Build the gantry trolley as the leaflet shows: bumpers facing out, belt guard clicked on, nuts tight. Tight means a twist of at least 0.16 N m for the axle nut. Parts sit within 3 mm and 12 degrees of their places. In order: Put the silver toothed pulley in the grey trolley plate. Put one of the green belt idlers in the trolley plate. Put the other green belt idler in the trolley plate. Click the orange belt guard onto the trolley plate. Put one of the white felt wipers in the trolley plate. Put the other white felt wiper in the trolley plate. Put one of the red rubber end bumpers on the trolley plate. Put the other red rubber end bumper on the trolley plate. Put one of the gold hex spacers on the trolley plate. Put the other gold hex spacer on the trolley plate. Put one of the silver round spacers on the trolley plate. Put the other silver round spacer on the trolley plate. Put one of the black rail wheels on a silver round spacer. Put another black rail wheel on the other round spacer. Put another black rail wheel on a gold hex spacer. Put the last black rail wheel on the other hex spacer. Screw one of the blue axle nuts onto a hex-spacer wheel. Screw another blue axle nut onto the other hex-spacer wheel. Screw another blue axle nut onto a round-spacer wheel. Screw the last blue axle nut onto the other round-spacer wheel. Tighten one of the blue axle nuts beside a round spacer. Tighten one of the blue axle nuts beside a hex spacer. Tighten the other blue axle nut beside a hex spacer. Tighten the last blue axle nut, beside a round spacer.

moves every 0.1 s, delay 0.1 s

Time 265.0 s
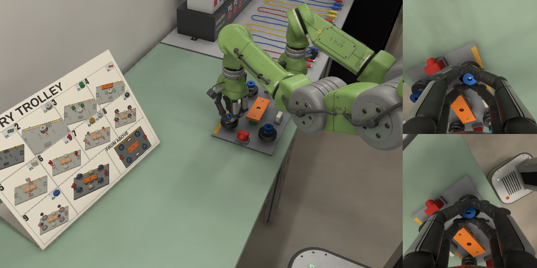C544 R568683487500600501551501414000t520496646i518507645m482505646r482494646e626630437 L522683462500600499453501588000t520501644i518494646m482495646r482506646e560617394

L500500499501559500500
L500500498501560500500
L499501498500561500500
L499501499500561500500r500483491
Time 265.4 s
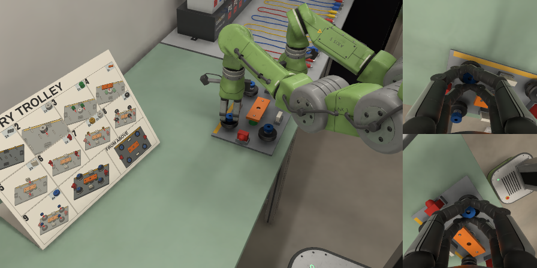C544 R568683487500600501551501414000t520496646i518507645m482505646r482494646e626630437 L522683461500600500529501596000t520500644i518492647m482498645r482505646e560617394

L499501499500560500500r500480490
L500501499500560500500
L500501500500560499500
L500501500500556499500i500523488
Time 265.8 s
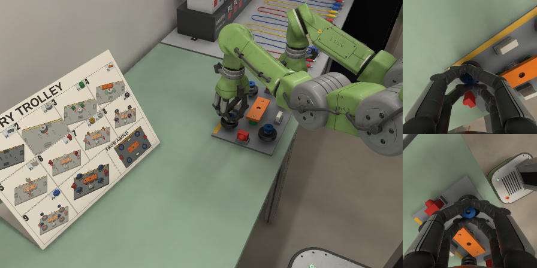C544 R568683487500600501551501414000t520496646i518507645m482505646r482494646e626630437 L522683461499600500596501527000t521498642i518490648m482501644r482508647e560614395

L501502500500536499500m500512493
L502502500500514500500
Le501513499
Lr500477488
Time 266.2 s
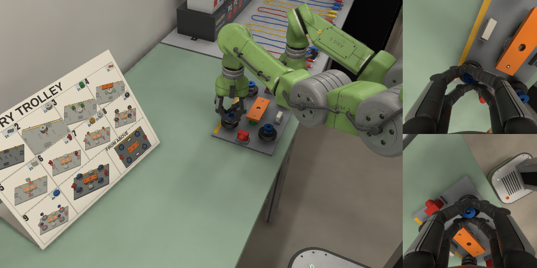C544 R568683487500600501551501414000t520496646i518507645m482505646r482494646e626630437 L522683462499600500600501495000t520499643i518490648m482501643r482508648e559613395

Lr500477488
L502501500t499499499i500517491m500505497r500484492
L503500500500499500500t499510502i500503496m500492501r500498497
Lt499518503i500493498m500483503r500508499
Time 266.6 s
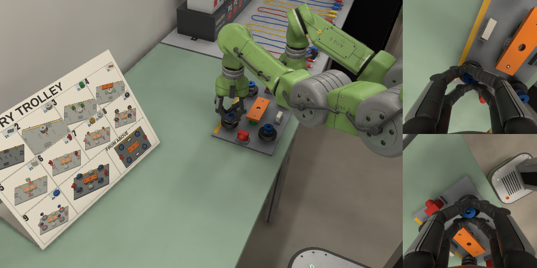C544 R568683487500600501551501414000t520496646i518507645m482505646r482494646e626630437 L522683462499600500600501496000t520500642i518490648m482500643r482508647e560614395

L502500500501496500500t499519505i500493499m500481504r500509500
L501499500501477500500t499515504i500493501m500479505r500511501
L501499499500457500500t499505501m500485502r500505500
L501500498500447500500t499500500i500498500m500496500r500502500
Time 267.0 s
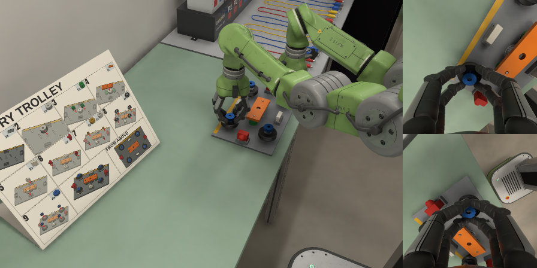C544 R568683487500600501551501414000t520496646i518507645m482505646r482494646e626630437 L522683462499600500598501519019t519519647i518484647m482482647r482517647e560614394

L501500498500445500500m500501500
L501499497500445500500m500504500
L501499498501444500500m500504500
L501499499501444500500
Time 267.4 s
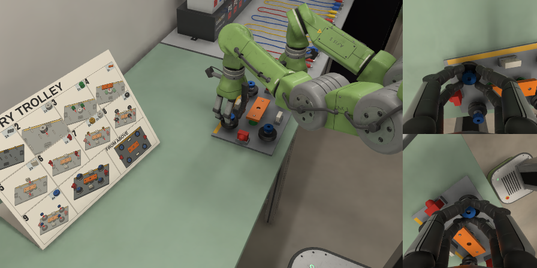C544 R568683487500600501551501414000t520496646i518507645m482505646r482494646e626630437 L522683462500600500544500590020t518518647i518482646m482481647r482518647e560616394

L501499498500445500500
L500500498500445500500
L500500498500444500500
L501500498500444500500
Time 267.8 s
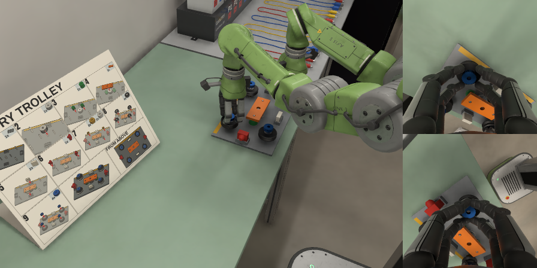C544 R568683487500600501551501414000t520496646i518507645m482505646r482494646e626630437 L522683462500600500463500593020t518518647i518482646m482483647r482518647e560617394

L501500498500445500500
L501500498500445500500
L501500498500445500500
L501500498500445500500
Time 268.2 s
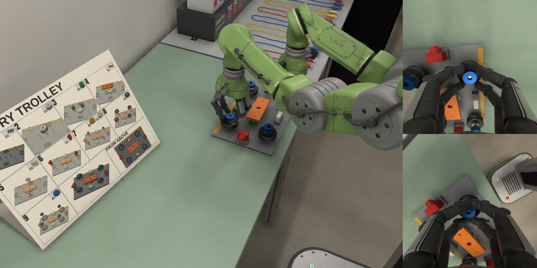C544 R568683487500600501551501414000t520496646i518507645m482505646r482494646e626630437 L523683462500600500406500535020t518518647i518482646m482483647r482518647e560618394

L501499499500444500500t500500499
L500499499500444500500
L500499499500445500500t500497500i500502500m500503500r500497500
L500499498500445500500t500496500i500505500m500505500r500495500
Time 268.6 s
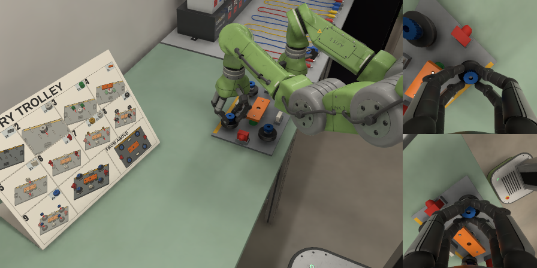C544 R568683487500600501551501414000t520496646i518507645m482505646r482494646e626630437 L522683462500600500407500464019t518518646i518482646m482483647r482518647e560618394

L501499498500445500500m500505500r500495500
L501499498500444500500t500495500i500505500m500505500r500495500
L501499498501448500500i500505500m500505500r500495500
L501499498501468500500t500496500i500505500m500505500r500495500
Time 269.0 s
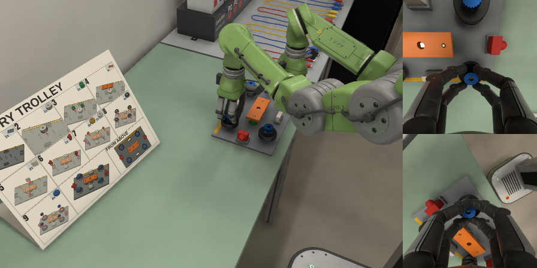C544 R568683487500600501551501414000t520496646i518507645m482505646r482494646e626630437 L522683462500600500464500407009t518512646i518488646m482488647r482512647e560619395

L501500498500489500500t500501500i500505500m500505500r500495500
Li500505500m500505500r500494500
Li500505500
L502500498500504500500t500494498i500507497m500507497r500492496
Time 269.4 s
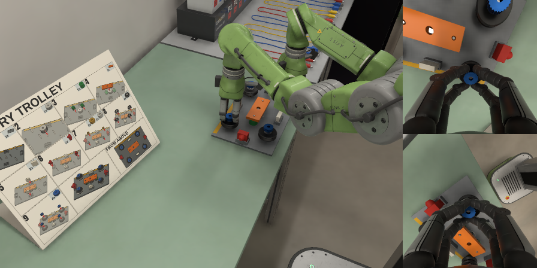C544 R568683487500600501551501414000t520496646i518507645m482505646r482494646e626630437 L522683462500600500482500402005t518513647i518492647m482493647r482509648e560619394

L502500497500524500500t500488496i500513493m500513493r500485492
L501500497500545500500t500485493i500518489m500518489r500480488
L501500498500555499500t500487494i500517490m500517490r500481490
L501499498500558500500
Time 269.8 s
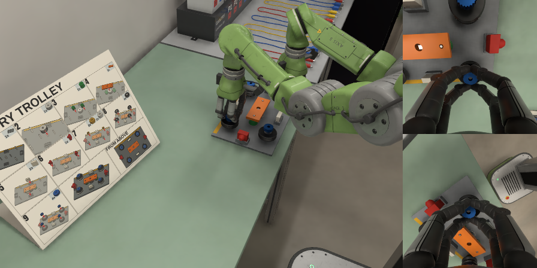C544 R568683487500600501551501414000t520496646i518507645m482505646r482494646e627630437 L522683462500600500442500419000t519506644i518494646m482498644r482507646e560619394

L501499498500557500500t499491496i500518491
L501499498500557500500m500513493
L500499498500557500500t499496498i500516492m500510495r500482491
L499500498500557500500t499494498i500518491m500513494r500479490
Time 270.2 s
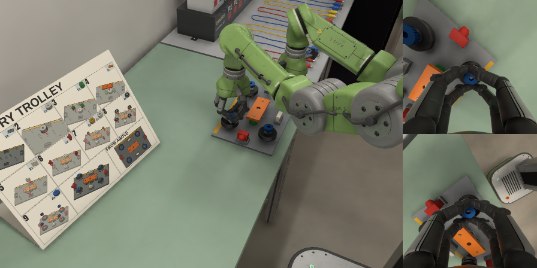C544 R568683487500600501551501414000t520496646i518507645m482505646r482494646e626630437 L523683462500600499400500501000t520501643i518493646m482501643r482508646e560618394

L499500499500557500500t498495498m500512494
L499500499500555500500i500520490
R500500497 L500501499500542500500t498497498i500522489m500513493
L500501499500527500500r500477489
